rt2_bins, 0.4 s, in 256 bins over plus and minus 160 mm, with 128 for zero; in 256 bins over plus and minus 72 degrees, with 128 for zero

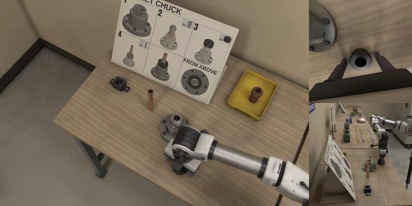R 540 178 17, -1 0 -100, -8 -100 0, 82. Base. Camera 242 94 1040, 39 24 -89, 52 -86 -1

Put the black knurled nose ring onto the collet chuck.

0 128 128 128 128 128 128 157 128 128 128
